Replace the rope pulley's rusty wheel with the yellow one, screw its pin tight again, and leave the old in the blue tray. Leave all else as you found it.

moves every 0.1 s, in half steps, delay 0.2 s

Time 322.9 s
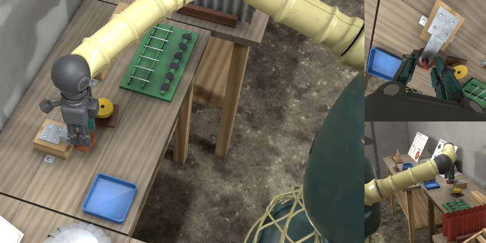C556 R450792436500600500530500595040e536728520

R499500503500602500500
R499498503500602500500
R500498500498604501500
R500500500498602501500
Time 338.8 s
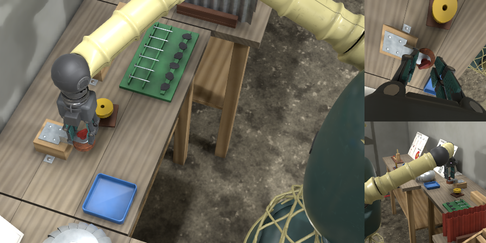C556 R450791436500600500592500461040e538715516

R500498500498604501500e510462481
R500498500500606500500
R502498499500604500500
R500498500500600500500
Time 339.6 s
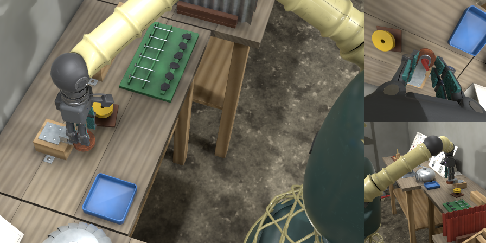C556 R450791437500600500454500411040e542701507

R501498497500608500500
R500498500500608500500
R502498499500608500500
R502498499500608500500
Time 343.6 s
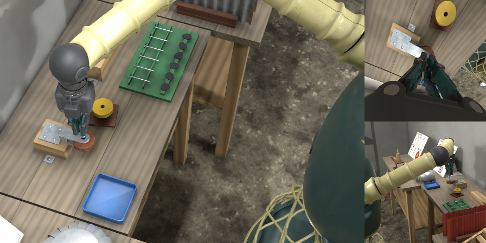C556 R450782436500600499600500490005e538717518

R488502468500440500500
R484504456500420500500
R484510452501408502500
R483532447500404500500
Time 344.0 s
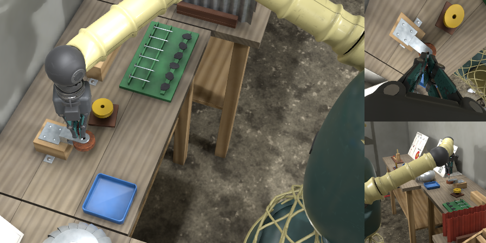C556 R448782431500600500597500523005e535721512

R483554450500406500500
R484568456500414500500
R486568464499428503500
R492558479499456503500
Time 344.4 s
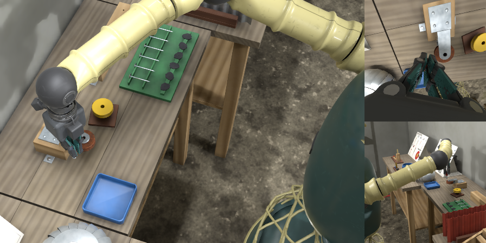C556 R444793419501600500551499586005e529731504

R498542489500482500500
R501526497500494500500
R502514499
R500506500
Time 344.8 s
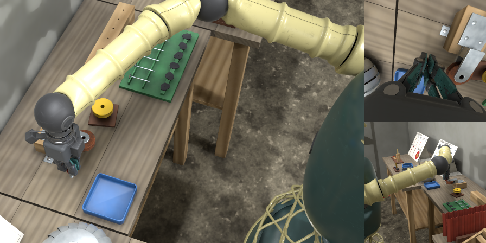C556 R443803416500600500532500595005e527738502

R502504499
R502504499
hold
hold
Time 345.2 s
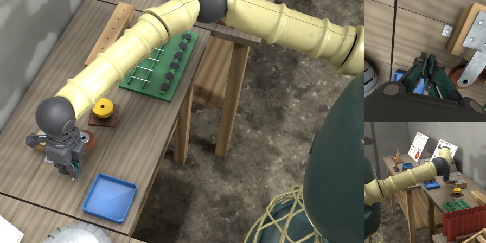C556 R443804416500600500532500595005e527738502

R500502500500500500534
hold
hold
hold
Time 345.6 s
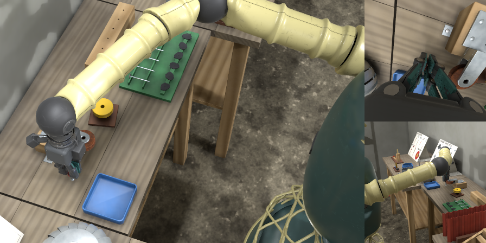C556 R443804416500600500532500595032e527739502

hold
hold
R502490499
R503474498
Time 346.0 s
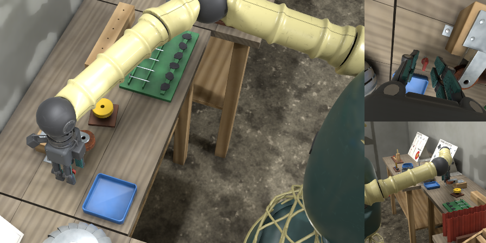C556 R443804416500600500532500595040e527738502

R502456499500500500540
R500442500
R502450508
R505470520
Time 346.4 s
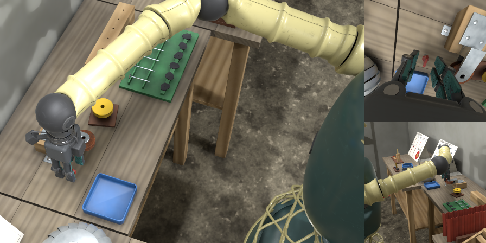C556 R443797416500600500532500595048e527734502

R512488541
R519498565
R524502577
R523504572
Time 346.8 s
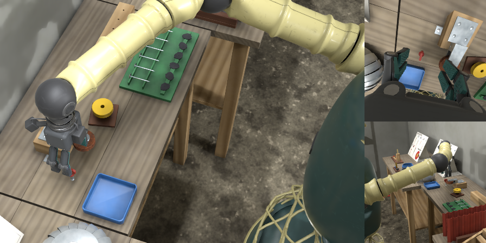C556 R446791425499600500532500595080e531731510

R518506552
R511506526
R505506509
hold
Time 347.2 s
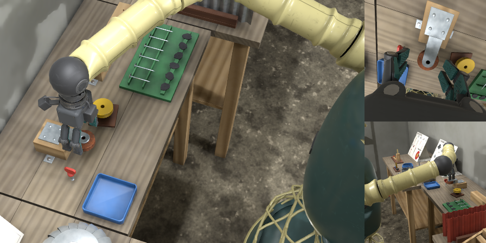C556 R450793436499600500532501595080e535731521

hold
hold
R500520500500498500500
R502538499
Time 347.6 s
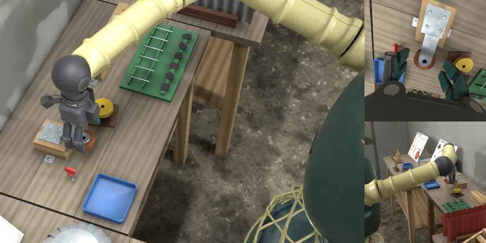C556 R450793437500600500532500595080e535732522

R502538499
R499526498
R499514498
hold
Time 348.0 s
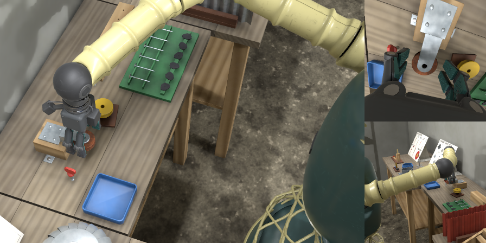C556 R450801437500600500531500595080e534735522

hold
R502498499500498500460
R502498499500498500460
R500500500500500500460
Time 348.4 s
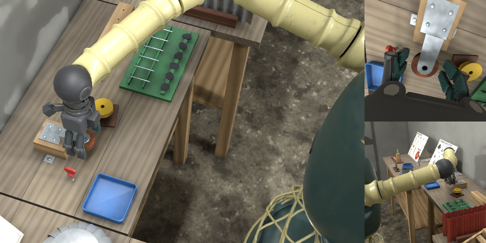C556 R450801437500600500531500595077e534736522

R500500500500500500460
R500500500500500500490
R500500500500500500490
R500500500500500500490
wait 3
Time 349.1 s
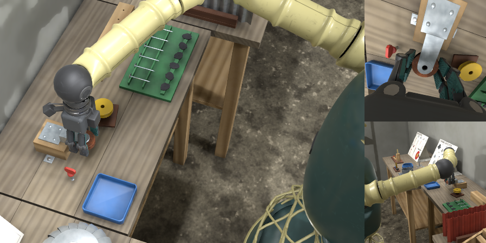C556 R450801437500600500531501595055e534736522

hold
R513500495
R527498491
R540498489
R544498488
R543496487
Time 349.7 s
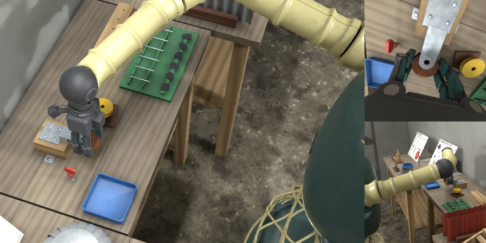C556 R455801435499600500531500595055e535735524

R539496484
R526496473
R514498460
R512500433
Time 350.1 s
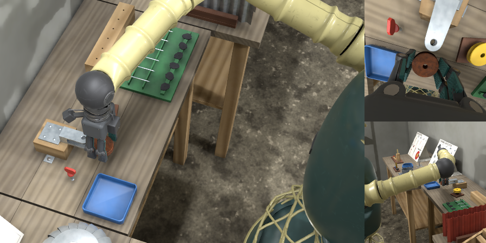C556 R463801430499600500531500595055e537733526

R517502409
R520506398
R520514403
R516524428
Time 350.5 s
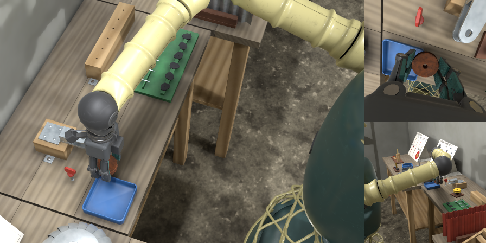C556 R467802410500600500531500595055e531732513

R513528455
R508516482
hold
R500496500
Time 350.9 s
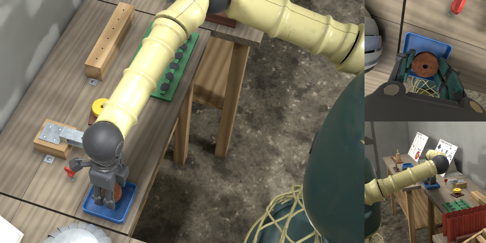C556 R469807402500600500531500595055e528734506

R500498500
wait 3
R500496500
hold
hold
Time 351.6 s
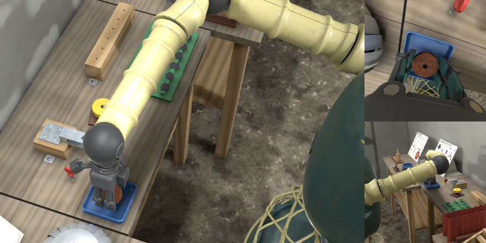C556 R469807402500600500531500595055e528734506

hold
R500510500
R500524500
R500528500
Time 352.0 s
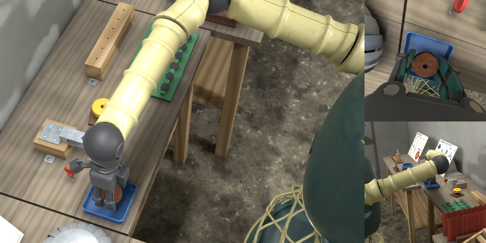C556 R469808402500600500531500595055e528735506

R500522500
R502516499
R501510497
hold
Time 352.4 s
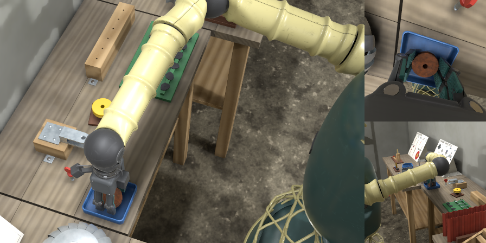C556 R469813401500600500531500595055e528738505

hold
hold
R501498502500500500515
R501498502500500500510
hold
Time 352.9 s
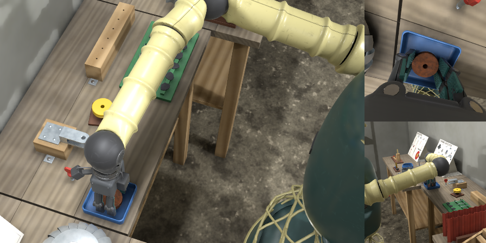C556 R469814401500600500531500595056e527738505

hold
R500498500
R500484500
R501464502500500500514
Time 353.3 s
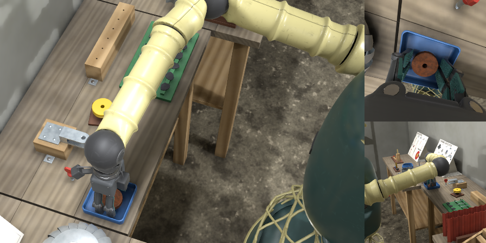C556 R469813401500600500531500595066e528738505

R503442501
R502428503
R500428516
R497440539
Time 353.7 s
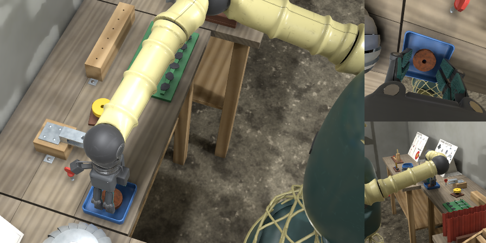C556 R470804402500600500531500595080e529732506

R491464572
R485488601
R483498614
R483498614
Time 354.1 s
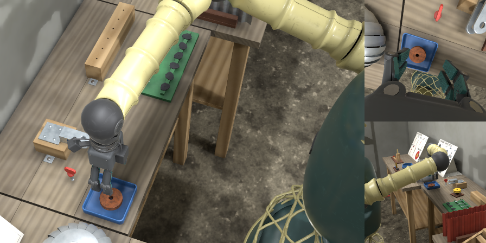C556 R468793414499600500531500595080e534728517

R480496613
R478496614
R478502617
R478508617
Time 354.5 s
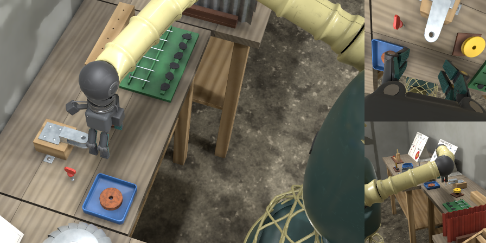C556 R463793442500600499530501595080e542729534

R483514607
R490518587
R494524550
R497526518
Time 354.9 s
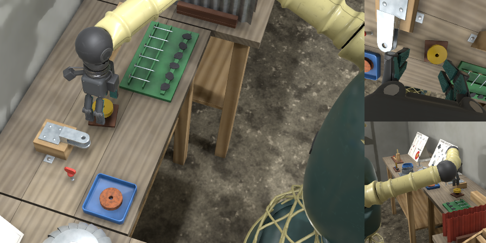C556 R459795466500600499530501595080e549732546

R497518502
R500506500
hold
hold
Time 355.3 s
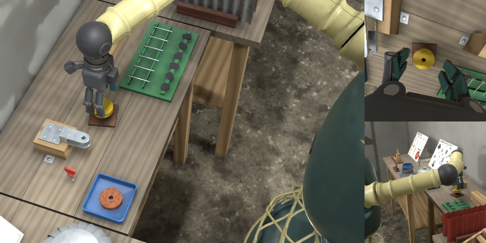C556 R459799468500600500530500595080e550734547

hold
hold
R499500498
hold
hold
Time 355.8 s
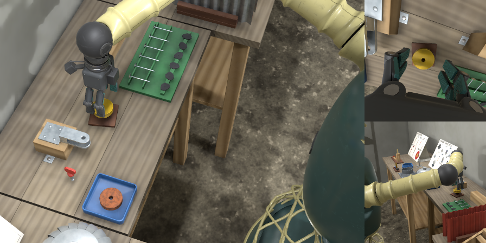C556 R459799468500600500531500595080e550734547

hold
R501520495
R501540490
R500544493
R502532499
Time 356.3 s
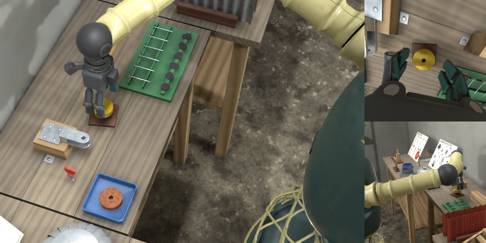C556 R459802467500600500531500595080e549736547

R502516499
R500504500
hold
R500500500500500500460
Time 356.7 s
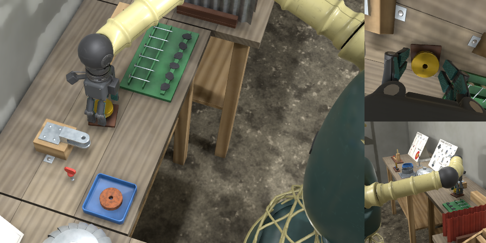C556 R459808467500600500531500595080e548738547

R500500500500500500460
R500500500500500500460
R500498500500500500460
R500498500500500500490
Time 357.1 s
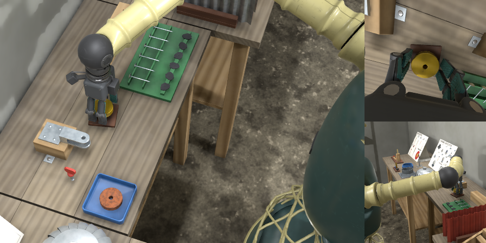C556 R459808467500600500531500595056e548738547

R499498498500500500490
R501500497500500500490
R502500499
hold
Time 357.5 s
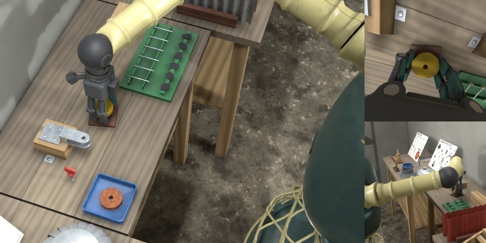C556 R459808467500600500531500595055e548738547

hold
hold
R499482498
R501460497
R502440483
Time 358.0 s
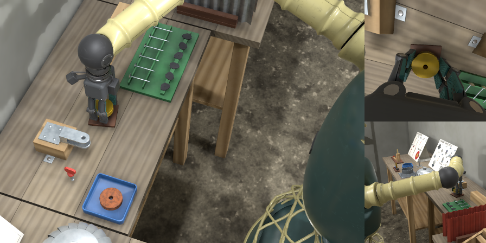C556 R459808467500600500531500595055e548738547

R503434466
R505442437
R505458414
R506476402
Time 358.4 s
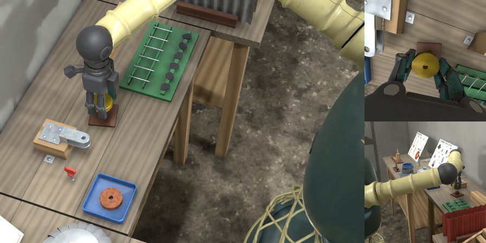C556 R459795462500600500531500595055e547731542

R508490403
R509502416
R510508429
R506528455e482518478
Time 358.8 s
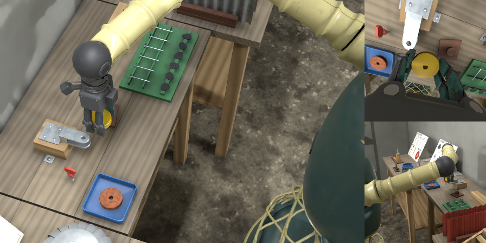C556 R461791441500600500531500595055e540727529

R503548477e486530492
R501550495
R503536498
R503518498
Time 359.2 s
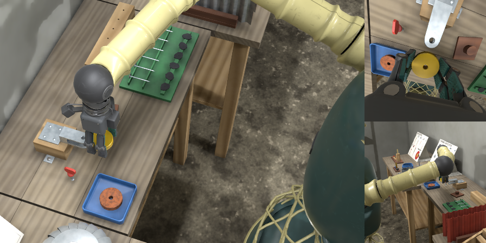C556 R462798432500600500531500595055e537732526

hold
hold
hold
R491498501
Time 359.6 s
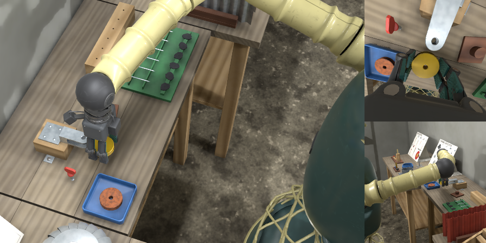C556 R463802432500600500531500595055e537733526

R481498504
R476500507
R474500508
R469498511
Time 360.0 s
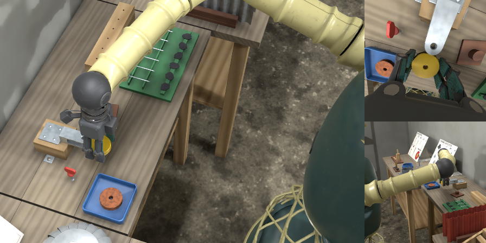C556 R459802433500600500531500595055e536734525

R465498511
R467498510
R474498508
R486498504
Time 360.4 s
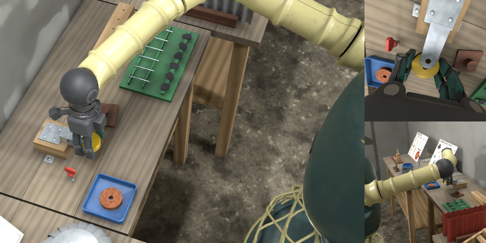C556 R452802435500600499531500595055e534735523

hold
hold
hold
R500498500
R501498502
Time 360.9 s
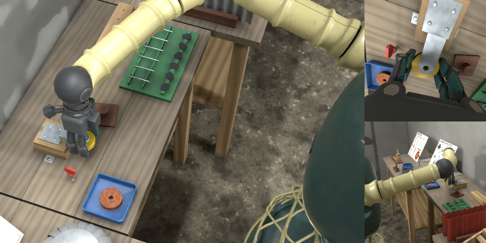C556 R450802436500600500531500595055e534735522

hold
hold
R500498500
hold
R500498500500500500517
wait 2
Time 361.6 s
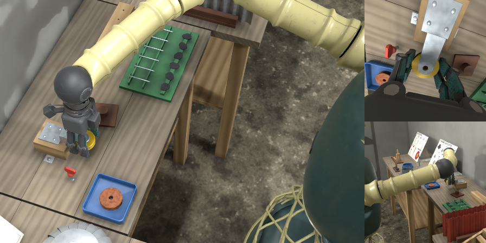C556 R450802436500600499531500595059e534735522

hold
R500498500
R502484499
R501468497
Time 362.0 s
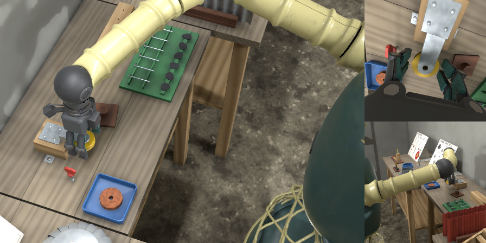C556 R450801436500600500531500595073e534735522

R501454497
R502452499
R501468497
R497490490500502500470
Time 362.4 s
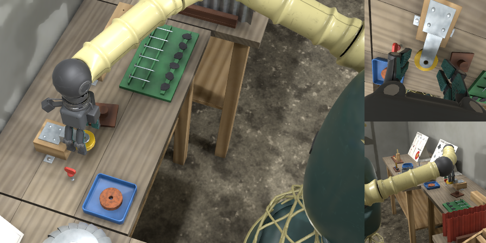C556 R450793436500600500531501595073e535731522

R486500469
R479500448
R474498432
R474498427
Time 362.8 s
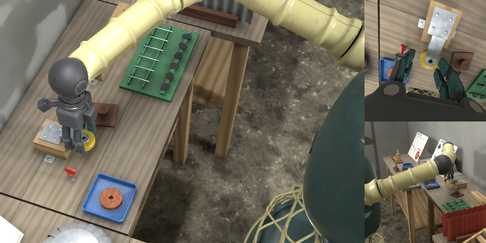C556 R448791429500600499531501595042e532731515

R481508439501502502500
R489518460
R494526482
R500530496
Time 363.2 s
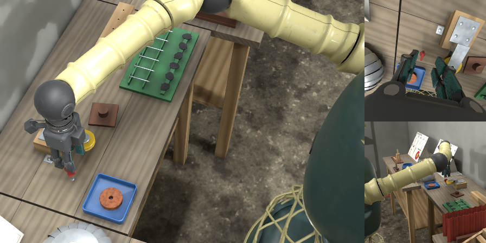C556 R443794416500600500532500595043e528732502

R502520499
hold
R500500500
hold
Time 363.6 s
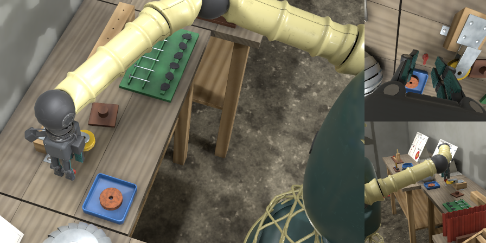C556 R443797416500600500532500595043e527734502

hold
hold
R501514502
R499530503
R498534501
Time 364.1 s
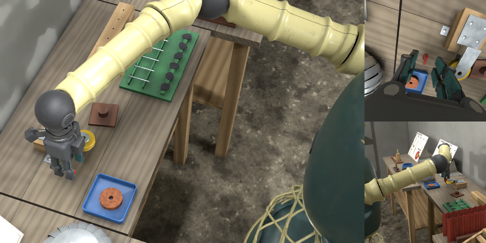C556 R443799416499600500532500595043e527735502

R497524499
R500512500
hold
hold
